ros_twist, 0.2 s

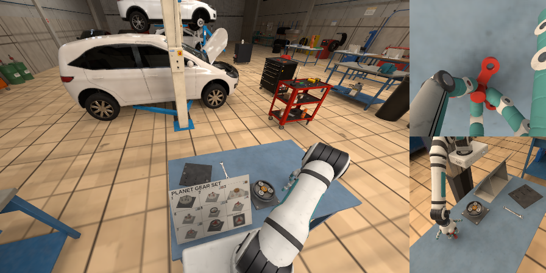R 389 -553 38, 0 0 -100, 98 -20 0, 16, tips 0 -14 145, 102 -33 139, 11 12 146, -11 13 147, -101 -33 138. Base. Camera 25 163 883, 76 -18 -63, -23 -97 0

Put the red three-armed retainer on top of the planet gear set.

twist: {linear: {x: -0.003, y: 0.001, z: 0.002}, angular: {x: 0.00, y: 0.00, z: 0.00}}
gripper: {position: 0.001}
thumb: {thumb_x: 0.000, thumb_y: 0.000, thumb_z: 0.000}
index: {index_x: -0.004, index_y: 0.001, index_z: 0.005}
middle: {middle_x: 0.000, middle_y: 0.000, middle_z: 0.000}
ring: {ring_x: 0.000, ring_y: 0.000, ring_z: 0.000}
little: {little_x: 0.024, little_y: 0.006, little_z: 0.015}
cmd_vel: {linear: {x: 0.000, y: 0.000}, angular: {z: 0.00}}
